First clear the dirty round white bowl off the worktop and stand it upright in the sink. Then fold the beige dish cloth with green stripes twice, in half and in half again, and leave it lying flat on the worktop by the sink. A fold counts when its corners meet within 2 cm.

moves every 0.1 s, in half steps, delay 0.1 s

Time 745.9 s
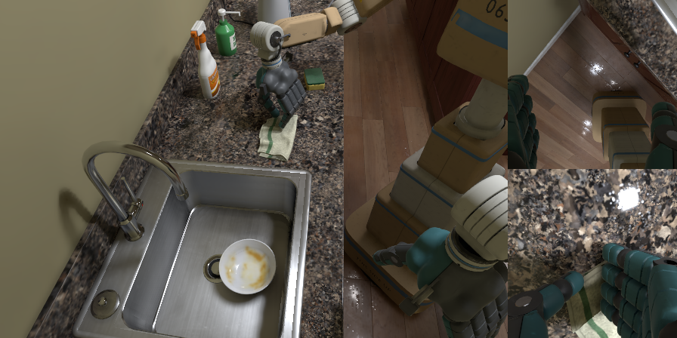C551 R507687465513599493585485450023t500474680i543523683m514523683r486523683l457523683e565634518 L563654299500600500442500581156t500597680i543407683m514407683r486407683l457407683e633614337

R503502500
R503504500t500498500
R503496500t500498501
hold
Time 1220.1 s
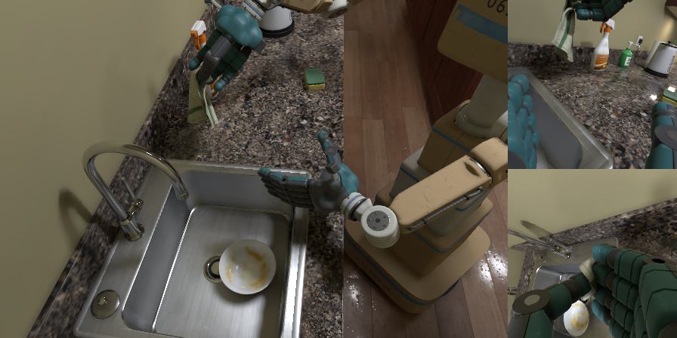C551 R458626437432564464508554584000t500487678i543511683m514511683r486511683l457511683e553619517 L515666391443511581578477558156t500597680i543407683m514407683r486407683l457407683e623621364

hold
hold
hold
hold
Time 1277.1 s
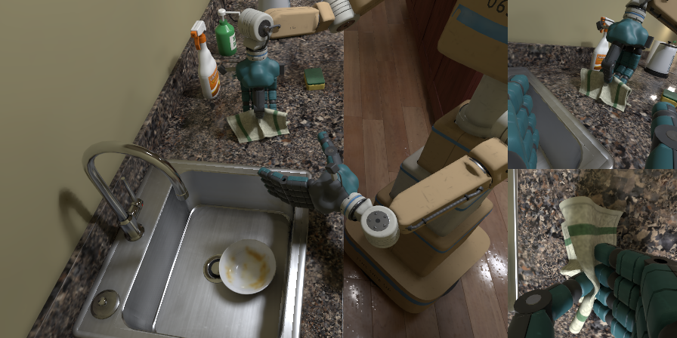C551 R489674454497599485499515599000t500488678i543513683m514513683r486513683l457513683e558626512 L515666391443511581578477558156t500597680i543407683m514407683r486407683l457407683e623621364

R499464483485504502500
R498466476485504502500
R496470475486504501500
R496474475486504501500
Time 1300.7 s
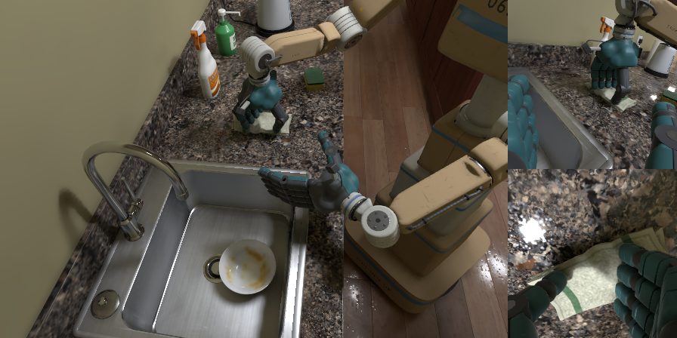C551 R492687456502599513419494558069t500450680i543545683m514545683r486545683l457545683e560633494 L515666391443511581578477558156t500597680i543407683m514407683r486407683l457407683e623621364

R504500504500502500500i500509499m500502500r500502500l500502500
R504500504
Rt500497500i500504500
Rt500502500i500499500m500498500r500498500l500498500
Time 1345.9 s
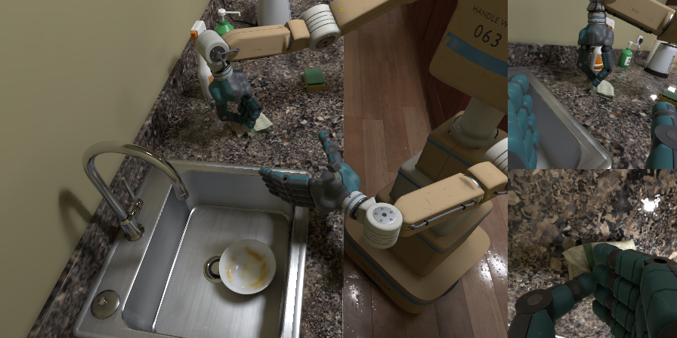C551 R474681456518598508590481539000t500492676i543511682m514511682r486511682l457511682e539625484 L515665391442511581578477559156t500597680i543407683m514407683r486407683l457407683e631649368

R510488504498500509500
R510488501496500507500
R510490501496500507500
R510492504496500507500
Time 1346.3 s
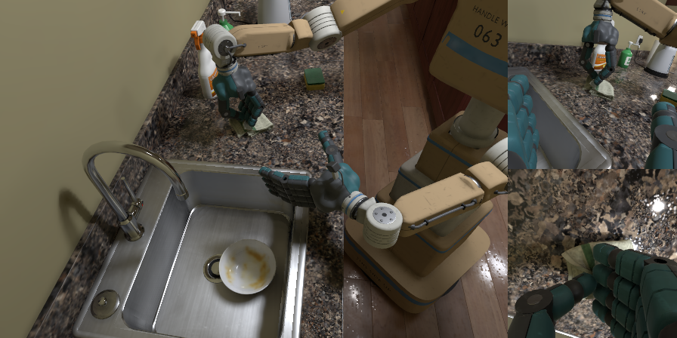C551 R476679456511599505591488539000t500492676i543511682m514511682r486511682l457511682e542629491 L515665391442511581578477559156t500597680i543407683m514407683r486407683l457407683e631649368

R512494505497500506500
R511494502499500504500
R513496501497500503500
R511496502497500503500
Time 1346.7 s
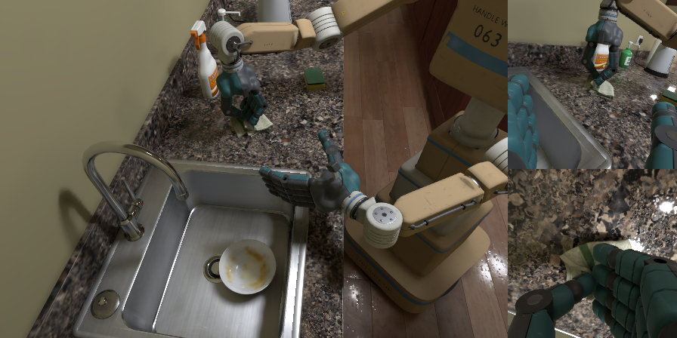C551 R477679457507600504591492540000t500492676i543511682m514511682r486511682l457511682e543631494 L515665391442511581578477559156t500597680i543407683m514407683r486407683l457407683e631649368

R510496504
R507496501499500501500
R506496500
hold
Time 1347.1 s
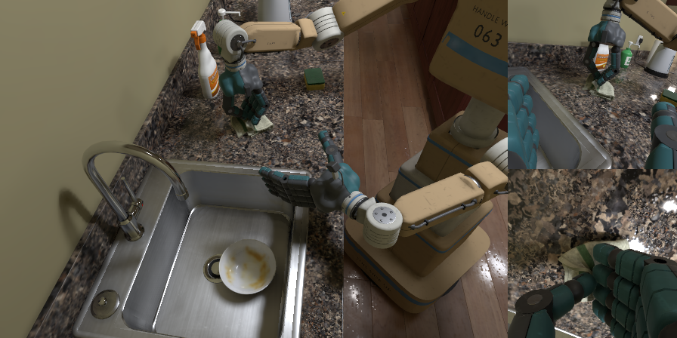C551 R478679457505600502592494540000t500492676i543511682m514511682r486511682l457511682e544633497 L515665391442511581578477559156t500597680i543407683m514407683r486407683l457407683e631649368

hold
hold
hold
R503496500
hold
R503496500
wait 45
R504496501
R504498501
R504500501501500499500
R503502500
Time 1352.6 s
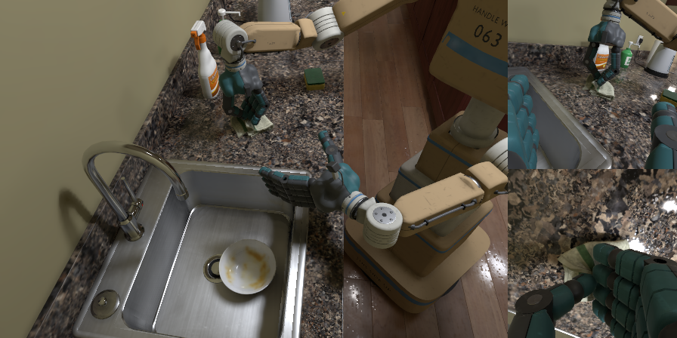C551 R478679458506600503592494540000t500492676i543511682m514511682r486511682l457511682e544633497 L515665391442511581578477559156t500597680i543407683m514407683r486407683l457407683e631649368

R503504500501500499500
R504506501501500496500
R506506500501500496500
R506504500503500497500
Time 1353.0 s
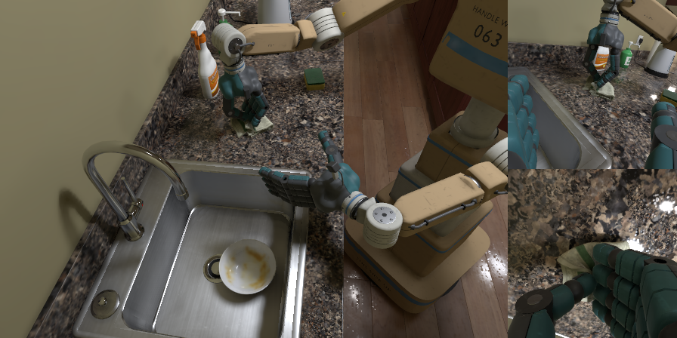C551 R478681458508600503591491540000t500492676i543511682m514511682r486511682l457511682e544633495 L515665391442511581578477559156t500597680i543407683m514407683r486407683l457407683e631649368

R506504500504500496500
R506504500503500494500
R507504501503500494500
R507502501503500494500
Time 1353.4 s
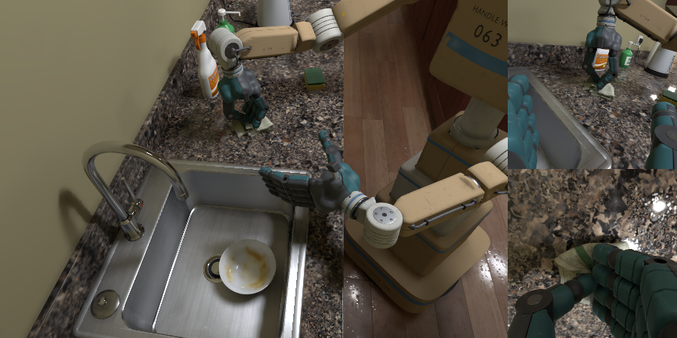C551 R478683458512599505591487540000t500492676i543511682m514511682r486511682l457511682e543632492 L515665391442511581578477559156t500597680i543407683m514407683r486407683l457407683e631649368

R506500500503500494500
hold
hold
R504496501
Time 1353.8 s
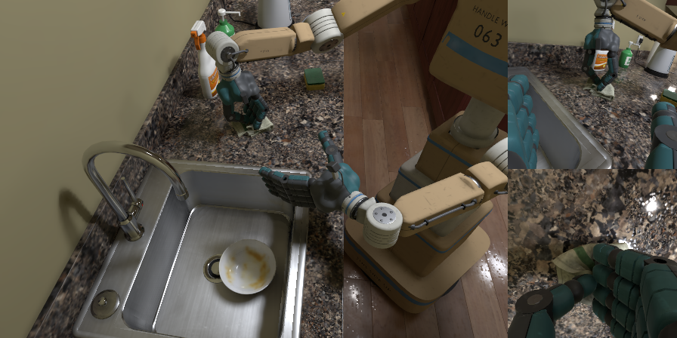C551 R479684458516598507590482539000t500492676i543511682m514511682r486511682l457511682e543631490 L515665391442511581578477559156t500597680i543407683m514407683r486407683l457407683e631649368

hold
hold
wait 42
R503496500
R501494499
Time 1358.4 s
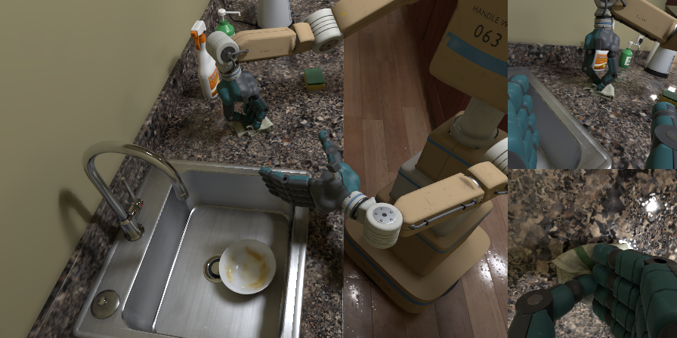C551 R479684458516598507590482539000t500492676i543511682m514511682r486511682l457511682e543631490 L515665391442511581578477559156t500597680i543407683m514407683r486407683l457407683e631649368

R500494497
R500492497500500503500
R497490497499500504500
R497488497
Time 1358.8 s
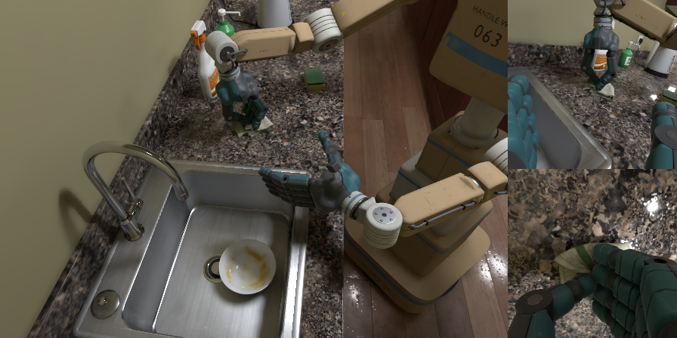C551 R478684457515599507590483539000t500492676i543511682m514511682r486511682l457511682e542630490 L515665391442511581578477559156t500597680i543407683m514407683r486407683l457407683e631649368

R497490497497500503500
R496494499
R496498499
R494496497
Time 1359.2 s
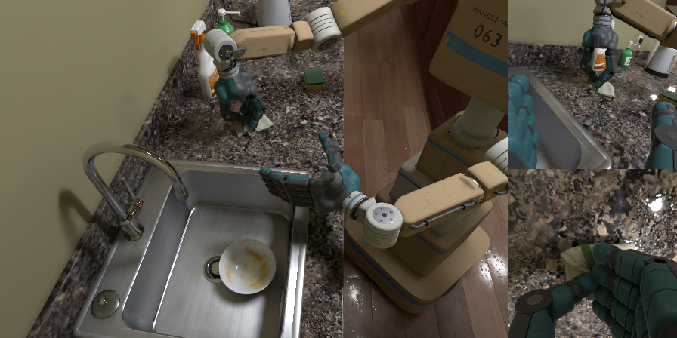C551 R476683457514599506591485540000t500492676i543511682m514511682r486511682l457511682e542630490 L515665391442511581578477559156t500597680i543407683m514407683r486407683l457407683e631649368

R496498496
R494498495
R496498496501502501500
R496496499
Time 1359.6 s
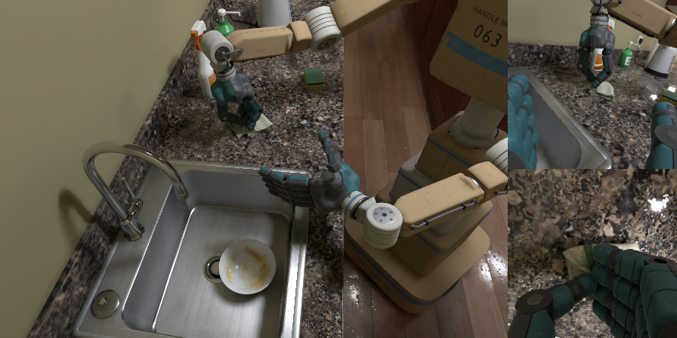C551 R474683456514599506591485539000t500492676i543511682m514511682r486511682l457511682e541628487 L515665391442511581578477559156t500597680i543407683m514407683r486407683l457407683e631649368

R496496502500504503500
R494496500500506503500
R494498500501508501500
R494498500501506501500
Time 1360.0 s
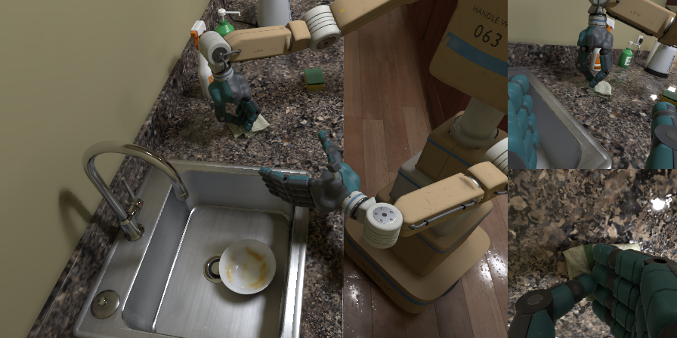C551 R472684456513599506592486536000t500492676i543511682m514511682r486511682l457511682e540626486 L515665391442511581578477559156t500597680i543407683m514407683r486407683l457407683e631649368

R499498501500506500500
R501496501
hold
hold
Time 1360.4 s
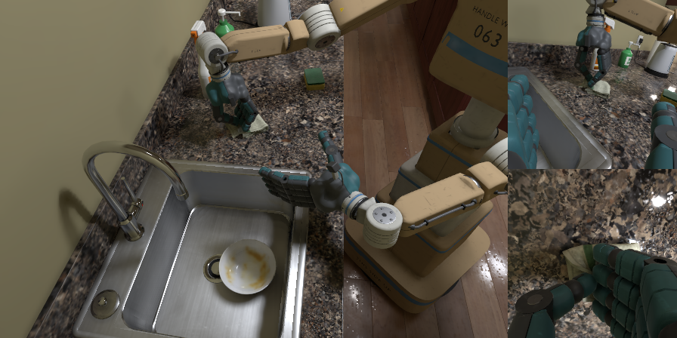C551 R470684456514599506593485533000t500492676i543511682m514511682r486511682l457511682e539624484 L515665391442511581578477559156t500597680i543407683m514407683r486407683l457407683e631649368

hold
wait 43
R501492499
R498490496t500506497i500498499m500497499r500497499l500498499
Rt500494501i500505500m500505500r500505500l500505500
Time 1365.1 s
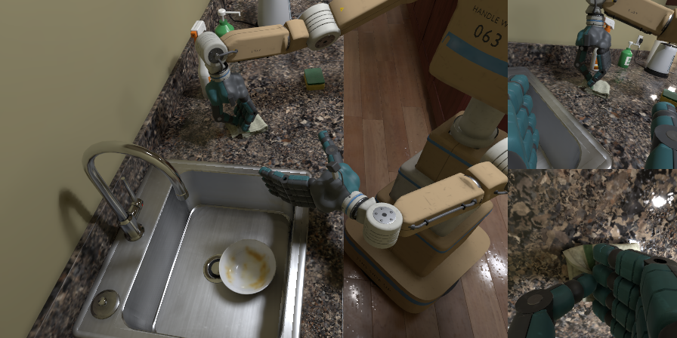C551 R470684456514599506593485533000t500492676i543511682m514511682r486511682l457511682e539624484 L515665391442511581578477559156t500597680i543407683m514407683r486407683l457407683e631649368

R504494498t500490503i500505501m500505501r500505501l500505501
R504490501500500503500t500482504i500510501m500511501r500511501l500510501
R504484501499500504500t500488504i500504502m500505502r500505502l500504502
R507480501496500507500t500487502i500508501m500508501r500508501l500508501
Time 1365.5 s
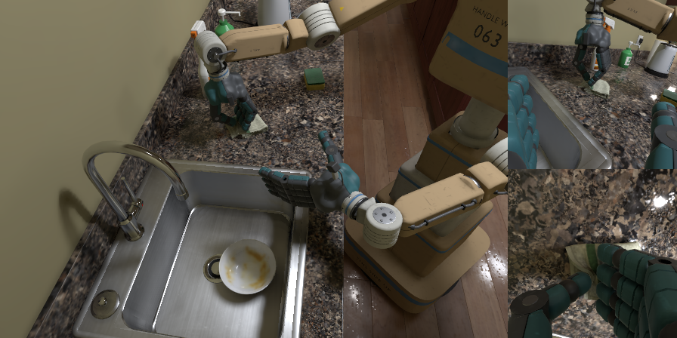C551 R469683456513599506593486533011t500482679i543519683m514519683r486519683l457519683e538623484 L515665391442511581578477559156t500597680i543407683m514407683r486407683l457407683e631649368

R507476501495498509500t500494501i500503500m500503500r500503500l500503500
R509476502496498510500t500491501i500508500m500508500r500508500l500508500
R509478502495498509500t500490500i500509500m500509500r500509500l500509500
R511484502495498509500
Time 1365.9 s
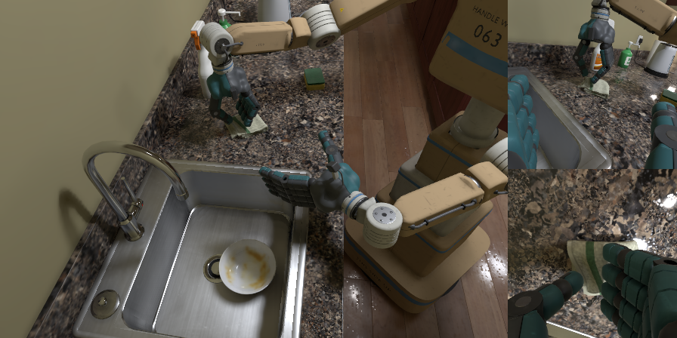C551 R470679456506600503594494535026t500473680i543525683m514525683r486525683l457525683e540627489 L515665391442511581578477559156t500597680i543407683m514407683r486407683l457407683e631649368

R513488504495500509500
R516492504496500507500
R519492504496500507500
R521492503496500507500
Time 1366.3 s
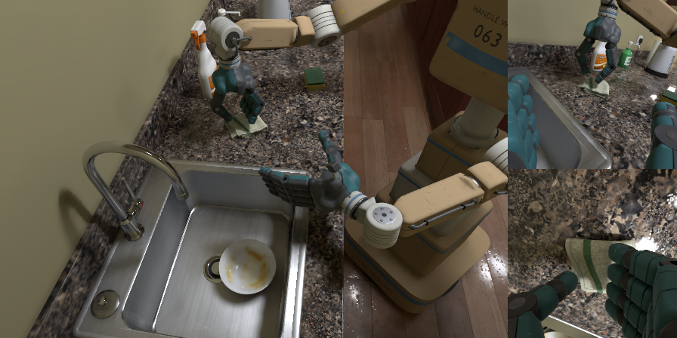C551 R472677456498600499594502535040t500466680i543531684m514531684r486531684l457531684e544631498 L515665391442511581578477559156t500597680i543407683m514407683r486407683l457407683e631649368

R523492505495500509500
R524492503495500509500
R528492505496500507500
R531492504496500507500
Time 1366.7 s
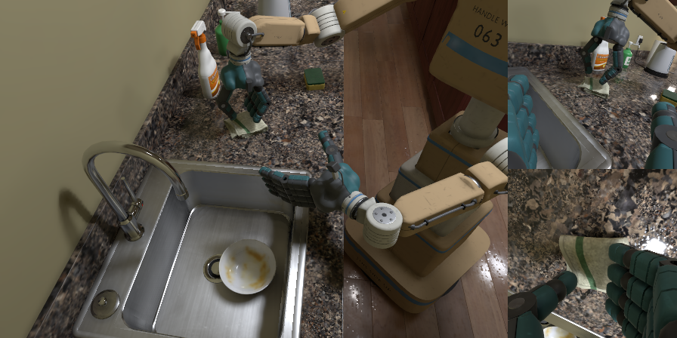C551 R476676457492600496593509535040t500466680i543531684m514531684r486531684l457531684e547634504 L515665391442511581578477559156t500597680i543407683m514407683r486407683l457407683e631649368

R534494504496500507500
R537494504495500506500
R538494506495500506500
R537494507496500507500
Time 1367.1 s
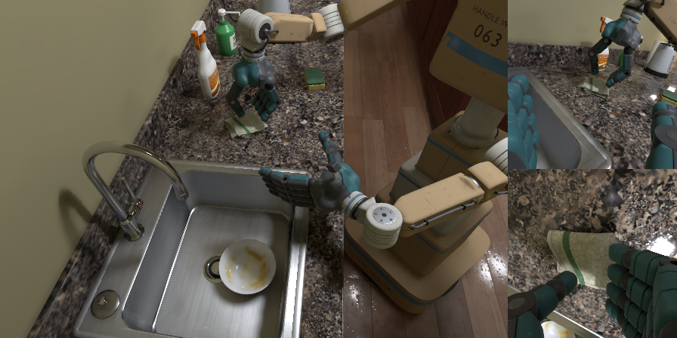C551 R483675458486599493593515534040t500466680i543531684m514531684r486531684l457531684e552638512 L515665391442511581578477558156t500597680i543407683m514407683r486407683l457407683e631649367

R533496506497500506500
R526496505497498503500
R519496504499498501500
R511496502499500501500
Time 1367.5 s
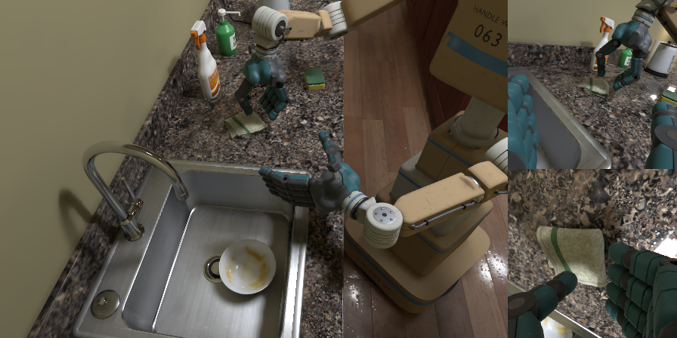C551 R489675459482598491592520535040t500466680i543531684m514531684r486531684l457531684e556639519 L515665391442511581578477559156t500597680i543407683m514407683r486407683l457407683e631649367

R506496500
hold
hold
R503498500 L504498501
hold
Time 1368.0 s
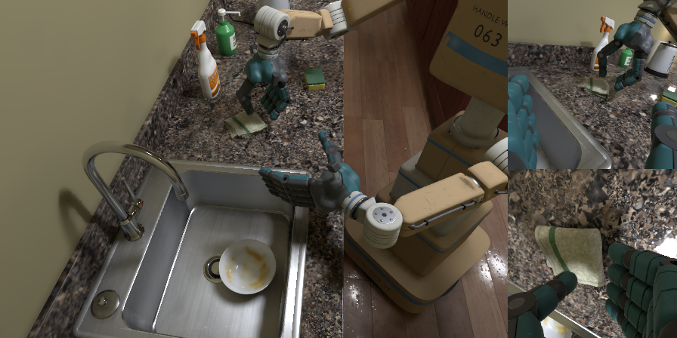C551 R490675459482598491592521534040t500466680i543531684m514531684r486531684l457531684e557639521 L515665391442511581578477559156t500597680i543407683m514407683r486407683l457407683e631649367

Re502496486 Le488472495
Re508490483 Le487458493
Re511486483 Le484448491
Re512486484 Le483444489
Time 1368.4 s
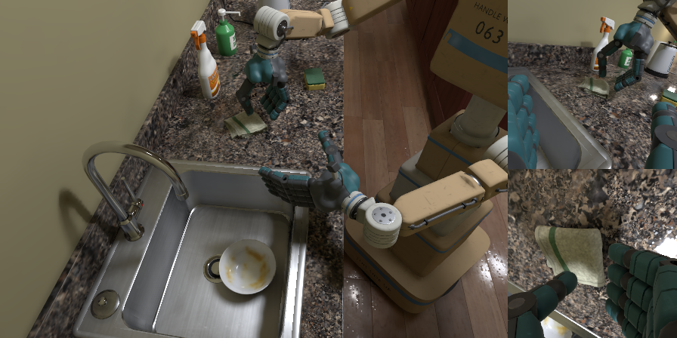C551 R490675459482598491592520534040t500466680i543531684m514531684r486531684l457531684e558638520 L515665391442511581578477559156t500597680i543407683m514407683r486407683l457407683e631645367

Re513482482 L506496500e480438489
Re512480481 Le477432490
Re511482483 L507496501e474432487
Re509482484 L507494501e471432487
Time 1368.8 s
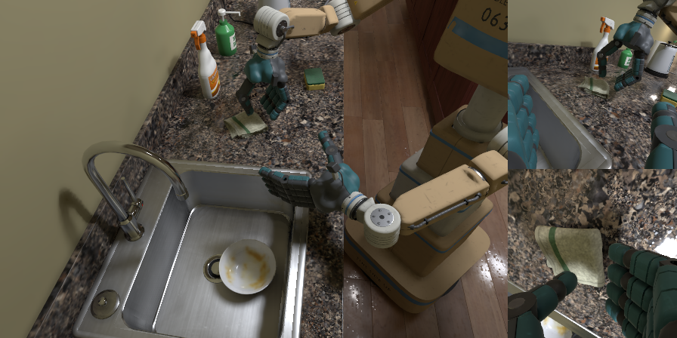C551 R490675459482598491592520534040t500466680i543531684m514531684r486531684l457531684e561634519 L515666391442511581578477559156t500597680i543407683m514407683r486407683l457407683e629635366

Re506484484 Le470436488
R504494498e502488486 L507492501e470444488
L507492501
Le481474494
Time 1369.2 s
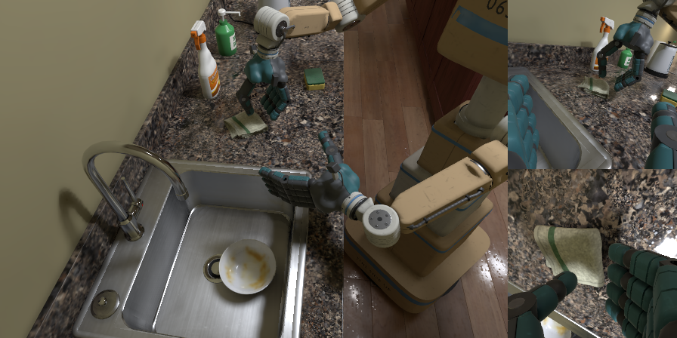C551 R490675459482598491592520534040t500466680i543531684m514531684r486531684l457531684e564631517 L515666391442511581578477558156t500597680i543407683m514407683r486407683l457407683e625624364

L509494502500500500500
hold
hold
hold
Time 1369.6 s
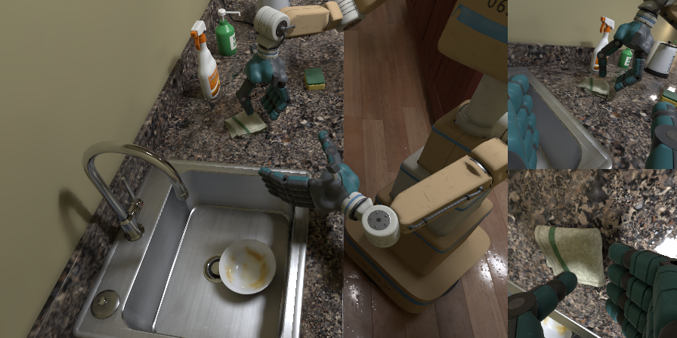C551 R490675459482598491592520534040t500466680i543531684m514531684r486531684l457531684e564630517 L515666391442511581578477558156t500597680i543407683m514407683r486407683l457407683e624622364

R503498500t500501500i500499500m500499500r500499500l500499500
R503502497501498499500t500504499i500498499m500498499r500498499l500498499
R503508497503496500500t500501500i500499500m500499500r500499500l500499500
R503510494501494501500t500505499i500498500m500498500r500498500l500498500
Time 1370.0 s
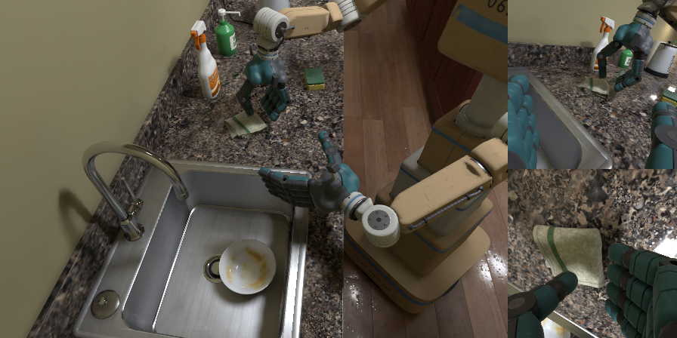C551 R490676459482598491591520535038t500467680i543530683m514530683r486530683l457530683e564630517 L515666391442511581578477558156t500597680i543407683m514407683r486407683l457407683e624622364

R504514496501492501500t500501500
R503516497503492500500t500504500i500495500m500495500r500495500l500495500
R501518499503494500500t500504501i500495500m500495500r500495500l500495500
R501516499501496501500i500495500m500495500r500495500l500495500
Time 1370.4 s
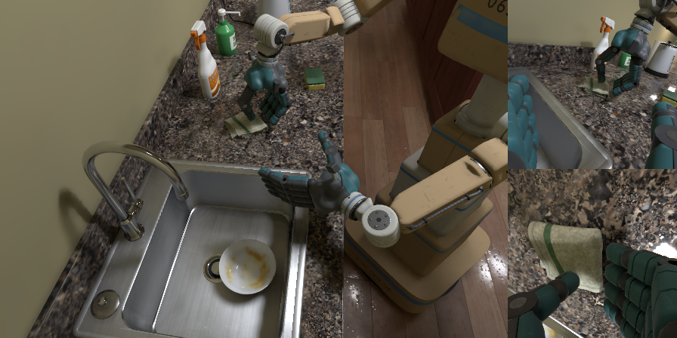C551 R490681458483598492589519541032t500469680i543527683m514527683r486527683l457527683e565632514 L515666391442511581578477558156t500597680i543407683m514407683r486407683l457407683e624622364

R503514500t500501500i500499500m500499500r500499500l500499500
R504512501t500505499i500498500m500498500r500498500l500498500
R504508501500500500500t500502500
R506506500t500503499i500499500m500499500r500499500l500499500
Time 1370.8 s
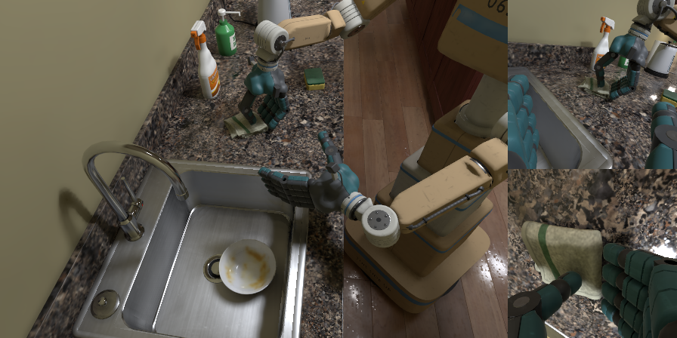C551 R490685458483598492589519542026t500473680i543524683m514524683r486524683l457524683e567634513 L515666391442511581578477558156t500597680i543407683m514407683r486407683l457407683e624622364

Rt500506498i500498499m500498499r500498499l500498499
R503498500t500500501i500500501m500500501r500500501l500500501
Ri500500501m500500501r500500501l500500501
Rt500498501
hold
